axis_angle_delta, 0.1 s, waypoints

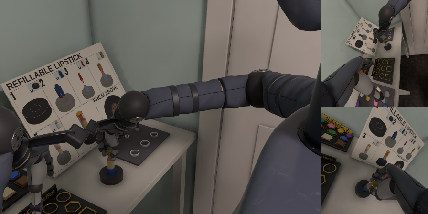R 614 -204 89, 2 -1 -100, 98 -19 3, 16, tips 15 31 124, 24 61 125, 7 62 125, -11 43 56, -22 42 51. L 473 75 231, 0 0 -100, -74 67 0, 96, tips 15 12 123, 21 -106 124, 4 -106 125, -13 -107 122, -28 -104 102. Base. Camera 16 292 662, 56 -67 -49, -77 -64 0

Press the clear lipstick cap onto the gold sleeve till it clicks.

right position: -0.1 -0.1 0.2; gripper: 2.2; thumb: 0.0 -0.4 0.0; index: 0.0 0.4 0.0; middle: 0.0 0.4 0.0; ring: 0.0 0.0 0.0; little: 0.1 -0.1 0.0
left position: 0.0 0.0 -0.1; rotation: -0.06 0.01 1.00 0.8
base: 0.0 0.0 0.0
